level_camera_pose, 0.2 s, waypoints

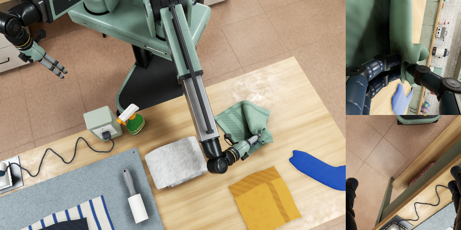R -509 872 516, 0 100 0, 91 0 -41, 126, tips 0 -75 146, 12 74 147, -12 74 147. L 327 1070 279, 76 38 53, 31 -92 21, 4, tips 0 12 144, 12 -10 145, -12 -9 144. Camera 2008, -2 94 34, 100 2 0
R373718379500600500591500459126t500500500i500500500m500500500 L582767320576538553531408521004t500500500i500500500m500500500

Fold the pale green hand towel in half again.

L582768320576538553531408522000t500491495i500505498m500503498
